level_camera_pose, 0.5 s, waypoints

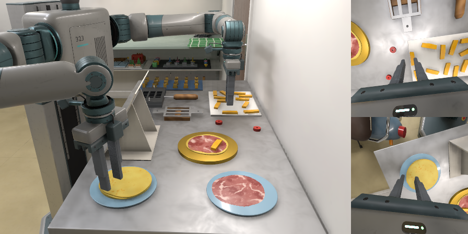R -163 421 586, 3 100 4, 46 -5 89, 36. L 199 409 1065, 0 100 0, 6 0 100, 30. Camera 478, -1 41 91, 100 2 0
R459605396503600504546495589036 L550602516500600500506500600030

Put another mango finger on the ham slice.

L551614520500600500508500600030
